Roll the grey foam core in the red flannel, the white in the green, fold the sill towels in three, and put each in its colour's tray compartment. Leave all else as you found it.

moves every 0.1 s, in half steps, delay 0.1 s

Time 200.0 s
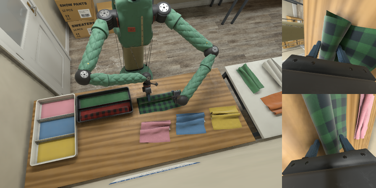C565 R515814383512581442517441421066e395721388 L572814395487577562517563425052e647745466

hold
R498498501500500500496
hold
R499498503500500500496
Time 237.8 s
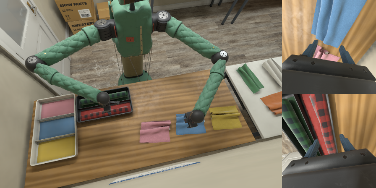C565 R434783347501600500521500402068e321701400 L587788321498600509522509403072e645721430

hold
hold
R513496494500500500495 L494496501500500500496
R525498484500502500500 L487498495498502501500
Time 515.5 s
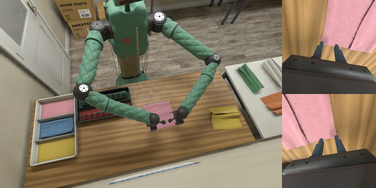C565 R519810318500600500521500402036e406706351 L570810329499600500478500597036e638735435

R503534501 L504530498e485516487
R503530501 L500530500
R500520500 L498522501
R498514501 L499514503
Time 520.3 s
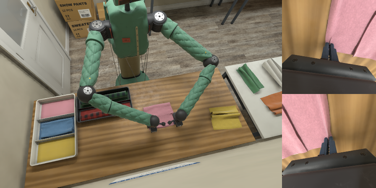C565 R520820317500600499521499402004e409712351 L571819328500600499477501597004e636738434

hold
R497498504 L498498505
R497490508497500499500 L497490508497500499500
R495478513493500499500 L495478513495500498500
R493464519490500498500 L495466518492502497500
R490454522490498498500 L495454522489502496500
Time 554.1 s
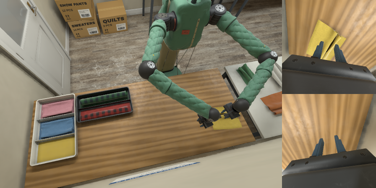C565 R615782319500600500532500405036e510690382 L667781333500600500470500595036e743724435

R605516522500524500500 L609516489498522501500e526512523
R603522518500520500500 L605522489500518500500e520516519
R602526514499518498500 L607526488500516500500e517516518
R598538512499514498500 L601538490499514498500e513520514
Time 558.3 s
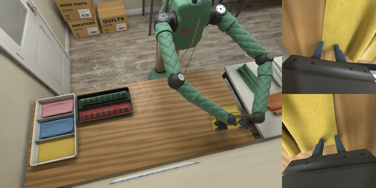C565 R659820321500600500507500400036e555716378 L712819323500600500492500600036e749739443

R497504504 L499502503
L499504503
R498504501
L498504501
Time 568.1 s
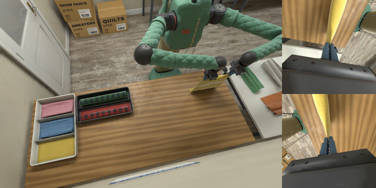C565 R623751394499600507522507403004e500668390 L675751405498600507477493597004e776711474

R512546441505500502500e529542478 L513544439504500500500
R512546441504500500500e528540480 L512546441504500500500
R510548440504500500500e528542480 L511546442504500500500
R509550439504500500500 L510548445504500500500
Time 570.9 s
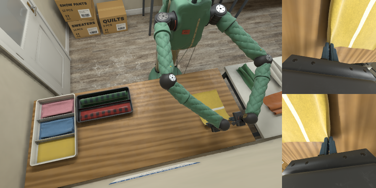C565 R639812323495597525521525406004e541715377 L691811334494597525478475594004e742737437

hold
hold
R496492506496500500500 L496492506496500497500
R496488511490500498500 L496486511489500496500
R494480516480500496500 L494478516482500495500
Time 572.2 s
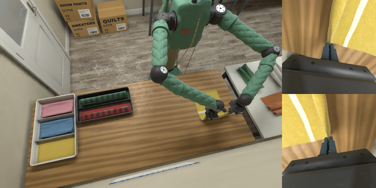C565 R636803336504599485522485404004e524697379 L688802347504599485478515596004e760732454

R489500543473500495500 L489498543473500495500
R489508543473500495500 L488504541473500495500
R489512543473500495500e500500500 L489510543472500493500
R489518538475500494500e502508499 L488518541475500494500
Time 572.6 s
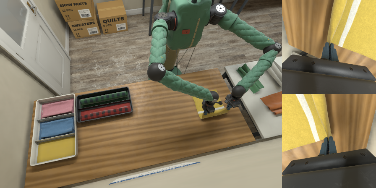C565 R634804344508594467521466408004e519692380 L686803356507594467479534592004e767733463

R490520536475500494500 L489522538475500494500
R489526534475500494500 L489526534475500494500
R491526533476500496500 L490524531476500496500
R492528530478500495500 L490524527479502497500
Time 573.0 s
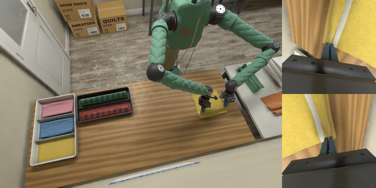C565 R633809351511586451519450416004e518694380 L685808363511586451480550584004e771737470

R494526525482500495500 L491526524480500496500e501524513
R495522518485500496500 L493520519485500496500e499520507
R496512511490500498500 L495512513489500496500
R497504508495500498500 L499504507
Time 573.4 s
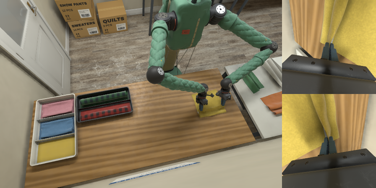C565 R632814356514579441517439423004e518701379 L683813367513580441482561577004e773742475

hold
L498498501
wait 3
R498498501500500500536 L498496501500500500536
hold
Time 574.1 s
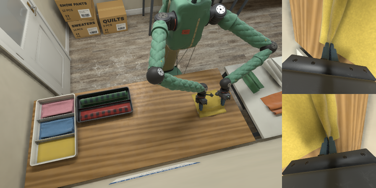C565 R632815356514579440517438423004e518702379 L683814368513579440482562577004e773743476

hold
hold
hold
hold
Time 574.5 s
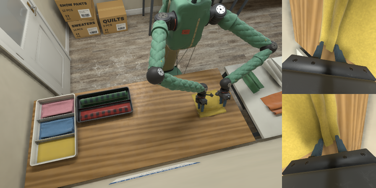C565 R632815356514579440517438423040e518702379 L683814367513579440482562577040e773743476

hold
hold
hold
R496488506503500501496 L496488506504500500496
R496478511510500502500 L494478511509500500500
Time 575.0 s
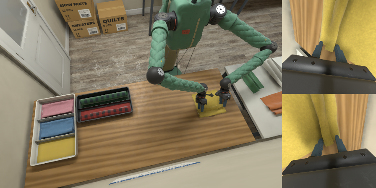C565 R632815356514579440517439423040e518702379 L683813368513579441482561577040e773743475

R495468518517500503500e501470502 L492468517515500504500
R491466524522500505500e502464504 L492466521522500505500
R491466528528500507500e500464504 L493464528528500507500
R491470533532500507500e495472504 L489468534532500507500
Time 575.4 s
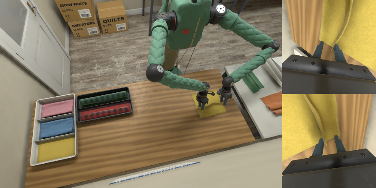C565 R631809360511586450519449416036e517695380 L682808371511586450481551584036e773738475

R491466537534500506500e495472504 L489466538532500507500
R488470545532500507500 L486472546534500506500
R486476560532500507500 L486480560532500507500
R484484574532500507500 L486484570532500507500
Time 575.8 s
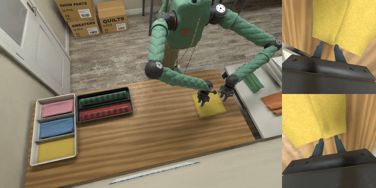C565 R629804368507595471521470407036e515689381 L681803379507595471478530593036e774733473

R484494578528500507500e496508500 L485492576529500506500
R484498580525500506500e499510498 L483496576527500505500e502500504
R485500576522500505500e499514498 L484498574522500505500e502500504
R484498565521500503500e496514497 L485496567520500504500e503498505
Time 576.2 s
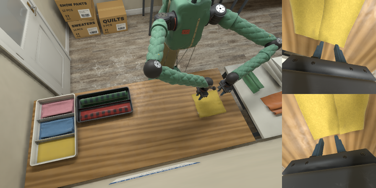C565 R626802384503599489522489403036e513688382 L678802394502599490478510597036e775732475

R486500551517500503500 L488498550514500502500
R491496533510500502500 L489496534512500501500
R493500519505500502500 L493500519
hold
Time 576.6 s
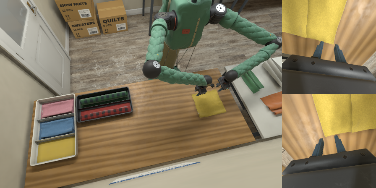C565 R624803393501600499522499402036e512689382 L676801403500600499478501597036e776731477

hold
hold
R498502501 L499502503
R498510501 L499508503
R501520502 L499518503
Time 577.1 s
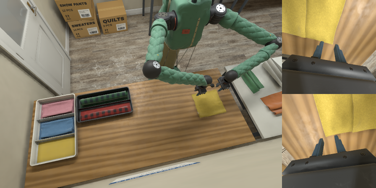C565 R624803393500600500522500402036e512689382 L676802404500600500477500597036e776732477

R501526502 L498524501
R501532502500502500500 L501532502500502500500
R499534503 L501534502
R500536504 L500536504
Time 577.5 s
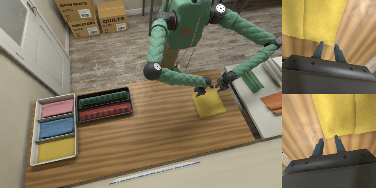C565 R625808393500600500522500402036e513693381 L676807404500600500478500598036e776734478

R500534504e517526494 L498534505
R502534504 L499532503
R501530502499502498500 L500526500500502500500
R498522501 L500518500
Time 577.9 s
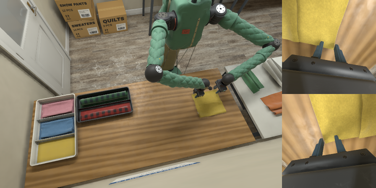C565 R625816393500600500521500402036e516698380 L676815404500600500478500598036e775738478

R496514502 L498514501
R496506502
hold
L499498503
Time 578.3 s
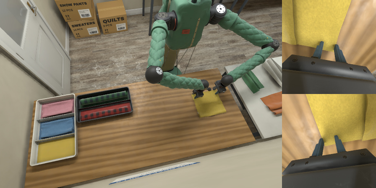C565 R625820393501600500520500402036e516700380 L677818404500600500479500598036e775740478

hold
hold
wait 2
R498500501 L496500502
R498502501 L496502502
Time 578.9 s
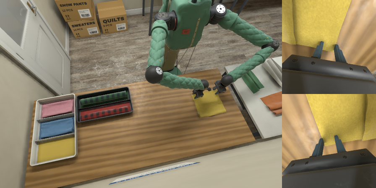C565 R625820393501600500520500402036e516700380 L677819404500600500479500598036e775740478

L498504501
L498502501
R498502501 L498504501
hold
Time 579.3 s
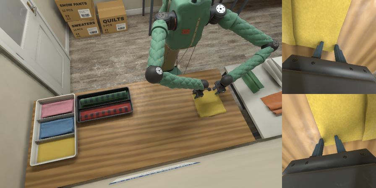C565 R625820393501600500520499402036e516701380 L677819404500600500479500598036e775740478

hold
R498502501500500500495 L498504501500500500495
hold
L499502503500500500495
R499504503500500500495 L499502503500500500495
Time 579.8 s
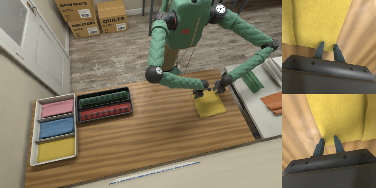C565 R625820393501600500520500402031e516701380 L677819404500600500479500598029e775740478

R497502504 L499502503500500500495
R497502504500500500495
L499502503500500500495
R499502503500500500495
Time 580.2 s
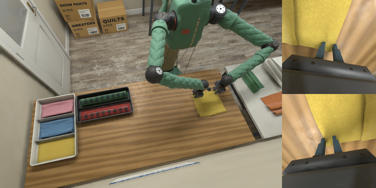C565 R625820393501600499520499402023e517701380 L677819404500600499479501598021e775740478

L497502504502500499495
R497502504500500500495
L499502503500500500495
R496502502500500500495
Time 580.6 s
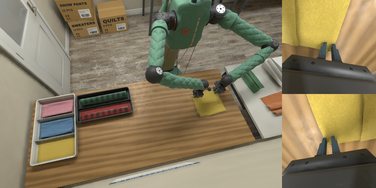C565 R625820393501600499520499402016e517701380 L677819404500600500479500598013e775740478

L499502503500500500496
R498502501500500500497
L499502503502500499497
R497504504500500500497
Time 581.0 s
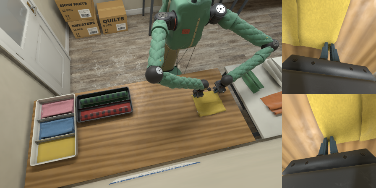C565 R625820393501600499520499402008e517701380 L677819404500600499479501598003e775740478

L498502501499500498497
R496502502500500500497
L499504503
L499502503502500499505
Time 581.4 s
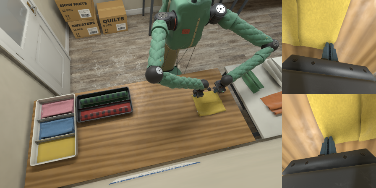C565 R625820393501600499520499402002e517701380 L676819404500600499479501598002e775740478

hold
hold
R497504504501500502505
hold
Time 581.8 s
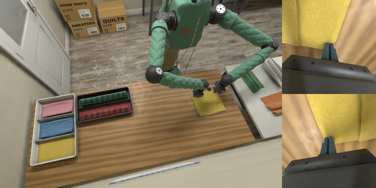C565 R625820393501600499520499402002e517701380 L676819404500600500479500598003e775740478

hold
hold
hold
R496502502502500499537 L498502501500498500538
R496500502 L500500500
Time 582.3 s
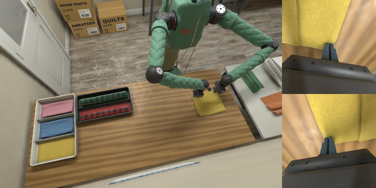C565 R625820393500600499520499402003e517700380 L676819404500600500479500598003e775740478

R496500502 L501498502500500500500
R497498504
R497496504 L498494501
R496494502 L498492501
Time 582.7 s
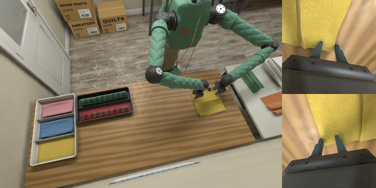C565 R625820393500600500520500402039e516701380 L677819404500600500479500598040e775740478

R498494501
hold
hold
hold
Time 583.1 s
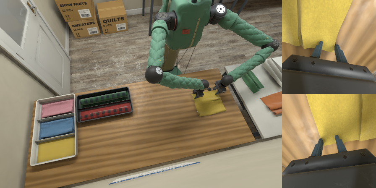C565 R625819393500600500520500402040e516700380 L677819404500600500479500598041e775740478

R497494504497500499500 L497494504
R496492506 L496492506497500499500
R495490509496498500500 L493488510495498498500
R494488511493498499500 L493486514493498499500
R495486513493498499500 L493484514493498499500
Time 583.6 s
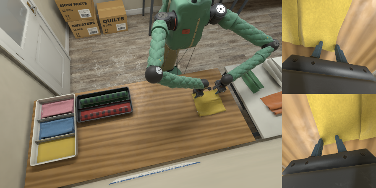C565 R625818394501600498521498402040e516699380 L676817405501600498478502598041e775739479

R495484513493498499500 L494484516493498499500
R498486510 L494486511
R497490508497498499500 L495490509496500500500
hold
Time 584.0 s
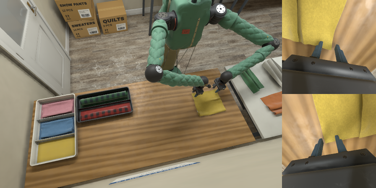C565 R624816397501600494522493403040e516697380 L676815408501600493477507597041e777739481

hold
hold
R498502501 L498500501
R499506503 L499504498
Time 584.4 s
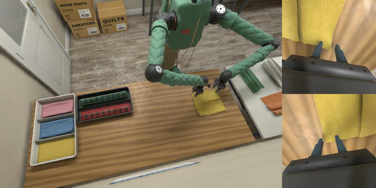C565 R624815397502600493523493403040e516697380 L675814408501600492477508597041e777739482

R499512503 L499512498
R497514504 L500516496
R497514504 L499514498
R497508504 L499508498
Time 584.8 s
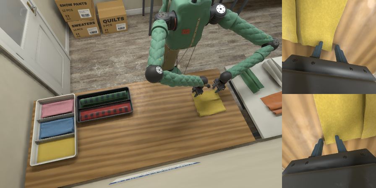C565 R624819397502600493523493403040e516699380 L676818407501600492477508597041e776740481

hold
hold
R498498501
hold
hold
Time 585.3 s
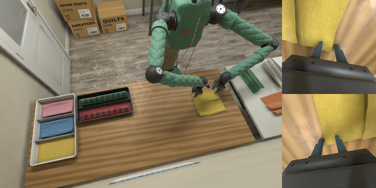C565 R624819397502600493523493403040e516700380 L676818407501600492477508597041e776741481

R499498503
hold
hold
R497498504
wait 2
R498498501
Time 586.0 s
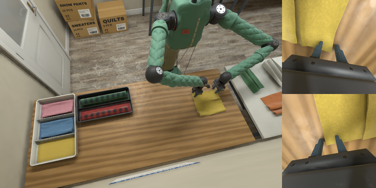C565 R624819397502600493523493403040e517700380 L676818407501600492477508597041e776741481

R498500501
L498500501
R498502501 L498502501
R498502501 L498502501
R499504503 L498502501
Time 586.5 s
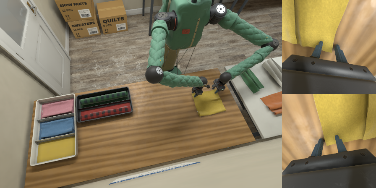C565 R624820397502600493523493403040e517701380 L676819407501600492477508597041e776741481

L498502501
L498502501
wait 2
R498502501497500499485 L498500501500500500484
R499502498 L497500499
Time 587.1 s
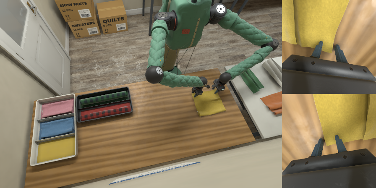C565 R624820397502600493523493403040e517701380 L676819407501600493478507597041e776741481

R500502496497502499500 L498500496497500499500
R501502493495502498497 L501500493495498498500
R500500491 L500500491
R500500491 L500500491495500498500
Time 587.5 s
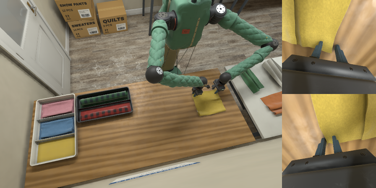C565 R624820397502600492522491403023e517701380 L676819406502600492477508597041e776741481

R501502493497500499500 L500500491
hold
L497500499498500501497
R500502500497500499504
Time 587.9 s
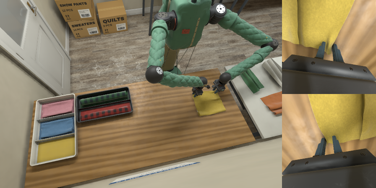C565 R625820395502600490522490403023e517701380 L676819405502599490477510597025e776741481

hold
hold
hold
R499502503499500498497
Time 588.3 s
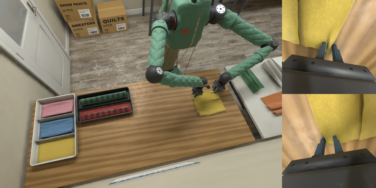C565 R625820395502599490522490403027e517701380 L676819405502599490477510597023e776741481

L498500501500500500505
hold
L496500502500500500497
hold
